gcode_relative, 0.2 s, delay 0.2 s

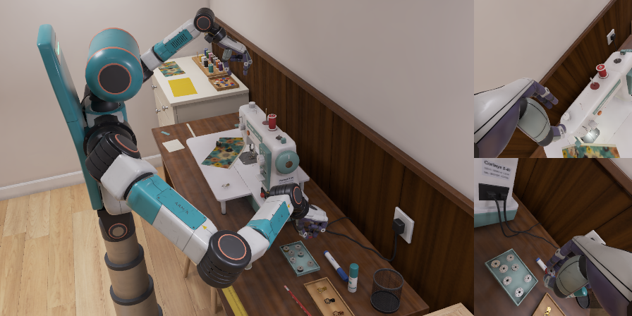R 550 -189 141, 0 0 -100, 96 27 0, 12, tips 16 34 121, 24 62 123, 5 61 123, -8 29 64, -17 31 57. L 533 385 482, 0 0 -100, -97 26 0, 42, tips 15 -19 122, 24 -76 123, 6 -76 123, -8 -31 78, -19 -32 70. Camera 34 -1176 1057, 25 83 -50, 95 -32 -6

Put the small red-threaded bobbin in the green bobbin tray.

T1 G91 G1 X-8.9 Y10.6 Z-34.8 A0.0 B-0.2 C3.8 S0.0
T2 G91 G1 X0.0 Y0.0 Z0.0 A0.0 B0.0 C0.0 S42.6
